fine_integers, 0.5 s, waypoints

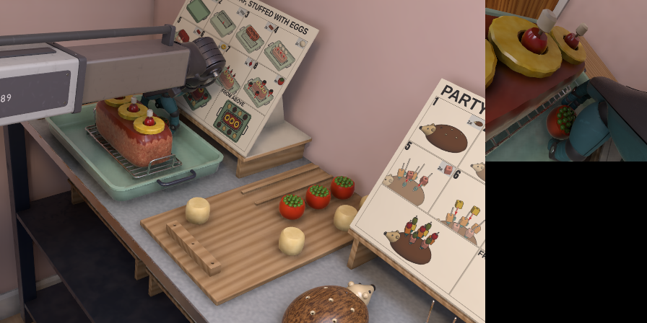R 672 346 28, 5 2 -100, -43 90 0, 58, tips 15 11 122, 24 84 123, 6 84 123, -8 30 73, -17 31 65. Base. Camera 82 -802 731, 51 69 -52, 84 -53 12
67249,34591,2828,-6824,30169,145,5784,1538,1114,12157,2420,8378,12281,643,8418,12288,-814,2958,7315,-1737,3082,6471,0,0,0

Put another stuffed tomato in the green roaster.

67333,34480,3316,-6823,30169,146,5819,1482,1109,12159,2417,8403,12279,638,8389,12290,-904,3133,7743,-1764,3200,7005,-2,-17,0
